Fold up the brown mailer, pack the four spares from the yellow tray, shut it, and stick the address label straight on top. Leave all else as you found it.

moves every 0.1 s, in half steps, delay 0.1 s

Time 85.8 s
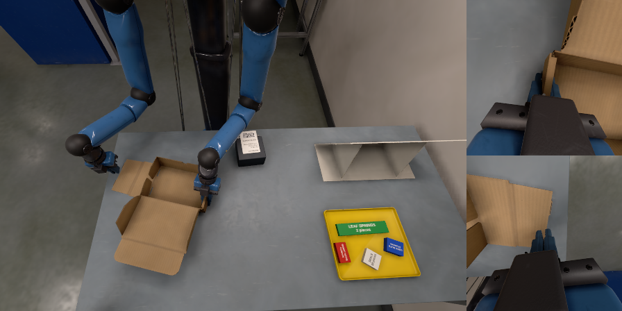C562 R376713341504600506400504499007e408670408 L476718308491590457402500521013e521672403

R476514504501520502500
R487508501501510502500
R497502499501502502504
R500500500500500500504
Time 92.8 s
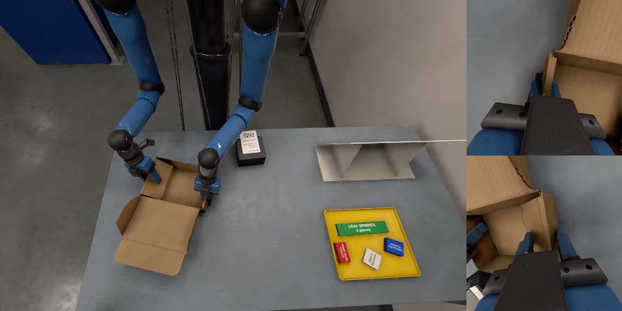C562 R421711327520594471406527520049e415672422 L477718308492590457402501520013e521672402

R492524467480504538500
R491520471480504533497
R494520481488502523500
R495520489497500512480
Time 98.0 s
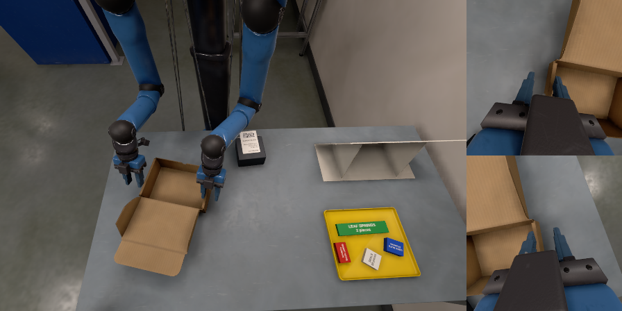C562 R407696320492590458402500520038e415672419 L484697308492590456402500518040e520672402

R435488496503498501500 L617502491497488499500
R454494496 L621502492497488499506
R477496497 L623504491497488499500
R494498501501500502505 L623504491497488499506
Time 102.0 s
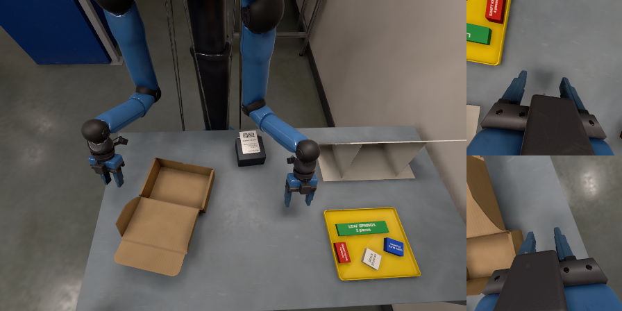C562 R391693319492591460402500519040e413671415 L564699302503587450400500494069e524671398

R501498502 B492508478
B488512467
B485517458
R502498504 B482520449
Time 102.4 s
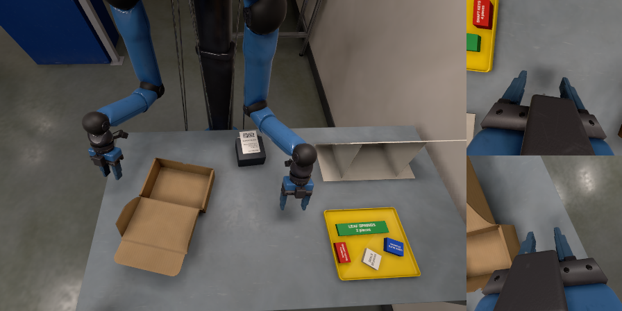C562 R387693329489591461404500527040e416671421 L558699299500587450400500501069e526671397

B480523441
B478526435
B476528430
B475529425
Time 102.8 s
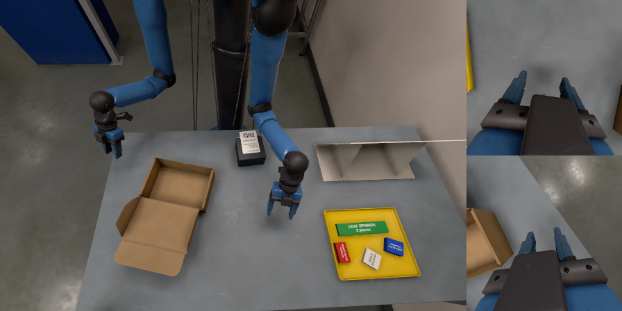C562 R381693358481591464412500547040e430671442 L542699291489587451403500523069e532671394

B474530424
B474531423
B474530423
B475529426
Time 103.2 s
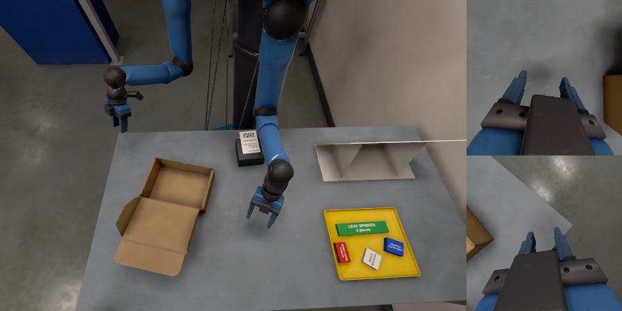C562 R381693386474591469423500564040e444671456 L524698287479586454410500543069e536671390

B476528430
B478526434
B480523440
B482520449
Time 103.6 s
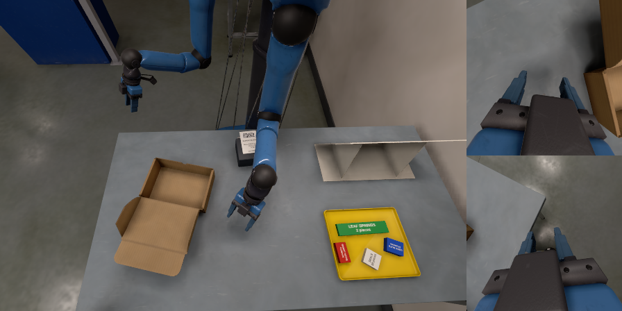C562 R389693416467591476440500580040e469671471 L505699286469586461422500563069e540671383

B485517457
B488513466
B492509476
B496504487
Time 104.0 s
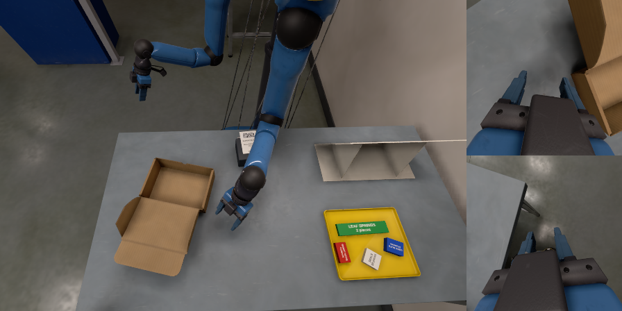C562 R394693429464591479450500586040e480671475 L496699288465586464429500571069e541671380

hold
hold
hold
hold
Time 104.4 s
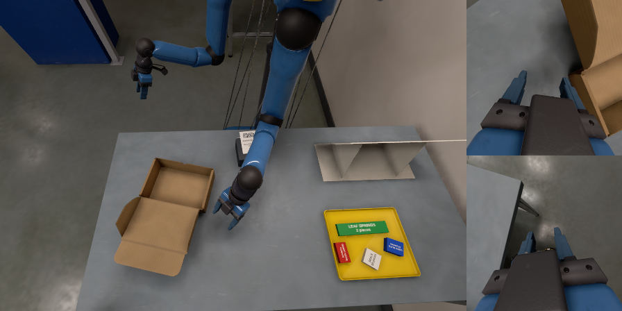C562 R394693430465591480450500587040e481671475 L494699288465587465430500571069e541671380

hold
hold
hold
hold
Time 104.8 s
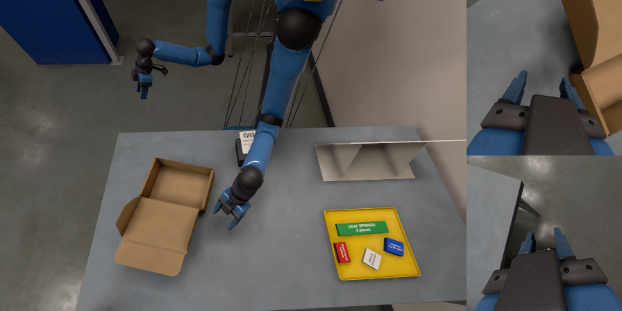C562 R394693430464591480450500587040e481671475 L495699288464586465430500571069e541671380

L520500500503490501500
L546502499505476502500
L571504497506466504500
L590504495508456503500
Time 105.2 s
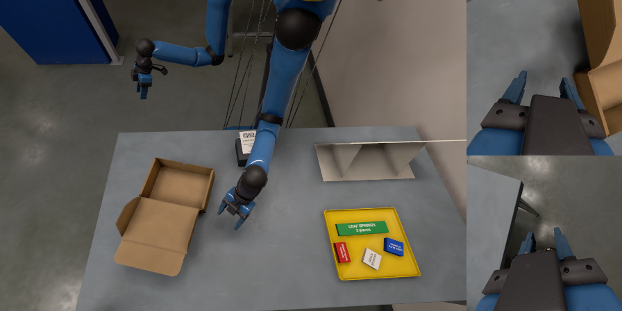C562 R394693430465591480450500587040e481671475 L501699288468587463422498562069e542672382

L605506494510448502500
L615506492511442504500
L619506492511440504500
L622506493511438504500
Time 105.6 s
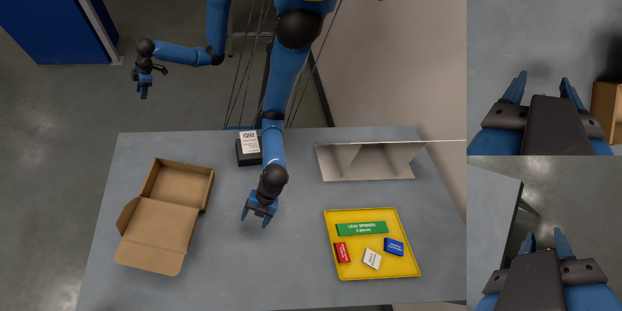C562 R394693430465591480450500587040e481671475 L528700286483589459402490520069e543672386

L623506495512438503500
L625506494512438503500
L623506495511438504500
L623506495511438504500
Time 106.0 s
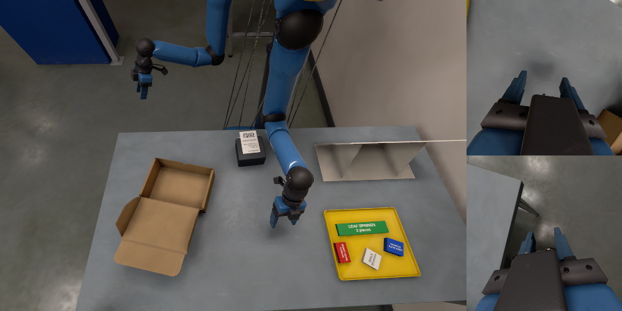C562 R394693430465591480450500587040e481671475 L552702285496592462403487478069e543672384

L624506497513438505500
L622504498513440505500
L622504498512440503500
L620506499512438503500
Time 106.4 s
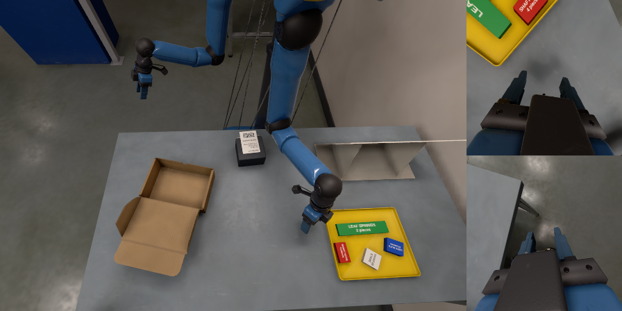C562 R394693430465591480450500587040e481671475 L583703284509596473428487431069e549670371

L620506499512438503500
L620506499512438503500
L618504499512440503500
L616502498511442504500
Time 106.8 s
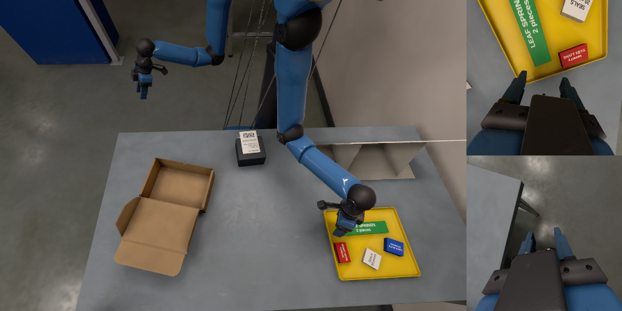C562 R394693430465591480450500587040e481671475 L609705284515598488468493405069e560666358

L599502497511448504500
L582502498508456503500
L559500500505468502500
L539500500504478500500
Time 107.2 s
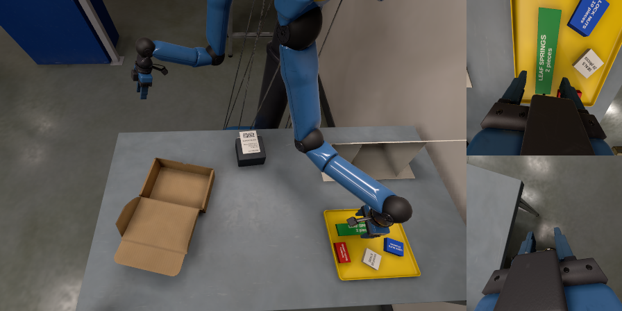C562 R394693430464591480450500587040e481671475 L628706284514599499502499400069e572658348

L522500499
L506498499
hold
L498500501500500500500
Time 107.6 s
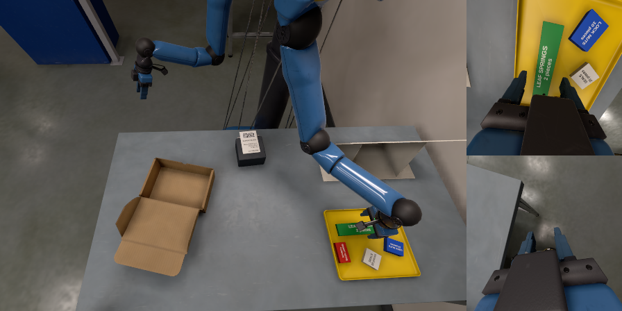C562 R394693430464591480450500587040e481671475 L630706284514599501506500400069e574657347

L500502500
L506516499
L512532497
L512544497500498500500
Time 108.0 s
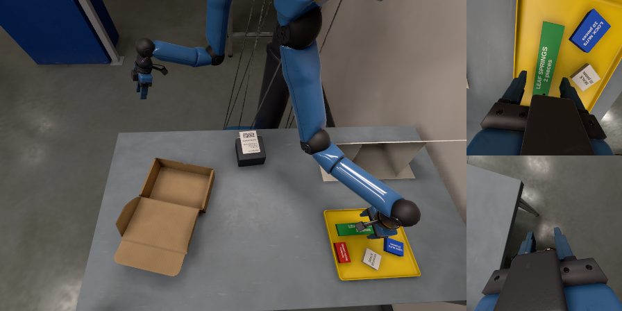C562 R394693430464591480450500587040e481671475 L632710284514599501506500400069e574656346

L510548498
L504542500
L500532500
L498518501
